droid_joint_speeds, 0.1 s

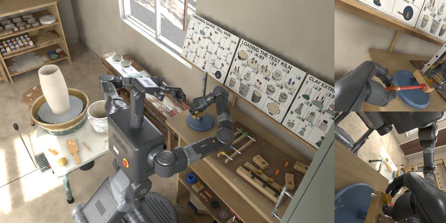R joints 93 10 -74 65 124 -89 -112, 490 72 112, 15 43 -89, -94 33 0, 24, tips 15 28 125, 24 68 126, 7 66 126, -10 40 65, -21 39 58. L joints 68 76 -70 106 129 -28 17, 500 227 85, -5 -86 -50, -100 5 0, 8, tips 15 -35 124, 23 -57 125, 6 -60 125, -10 -43 56, -22 -42 51. Torso joints 220. Base. Camera -438 -893 1315, 44 60 -67, 81 -59 0

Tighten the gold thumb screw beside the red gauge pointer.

[0.00, -0.03, 0.02, -0.06, 0.01, -0.06, -0.07, 0.84, 0.003, 0.025, 0.000, 0.000, 0.000, 0.000, 0.000, 0.000, 0.000, 0.000, 0.000, 0.000, 0.000, 0.000, 0.000, 0.00, 0.00, 0.00, 0.00, 0.00, 0.00, 0.00, 1.00, 0.000, 0.000, 0.000, 0.000, 0.000, 0.000, 0.000, 0.000, 0.000, 0.000, 0.000, 0.000, 0.000, 0.000, 0.000, 0.000, 0.000, 0.000, 0.00]
